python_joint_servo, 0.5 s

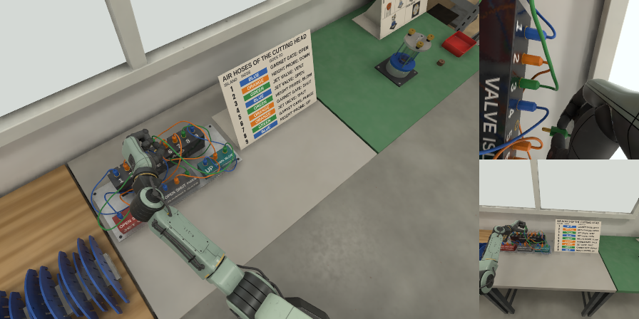R joints -20 41 64 -56 -46 -9, 904 115 162, 53 -74 -42, 85 49 21, 1, tips 23 41 129, 25 68 130, 8 54 76, -13 52 67. Torso joints 614. Base. Camera 384 187 948, 36 -30 -88, -52 -85 7
arm.servo_j([-0.345, 0.720, 1.112, -0.976, -0.798, -0.163])
arm.gripper.move(0.001)
arm.move_thumb(0.023, 0.041, 0.129)
arm.move_index(0.025, 0.068, 0.130)
arm.move_middle(0.008, 0.054, 0.076)
arm.move_ring(-0.013, 0.052, 0.067)
torso.move(0.614)
base.move(0.000, 0.000, 0.000)

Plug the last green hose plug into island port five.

arm.servo_j([-0.341, 0.702, 1.033, -1.083, -0.717, -0.069])
arm.gripper.move(0.000)
arm.move_thumb(0.023, 0.047, 0.126)
arm.move_index(0.025, 0.064, 0.128)
arm.move_middle(0.008, 0.054, 0.075)
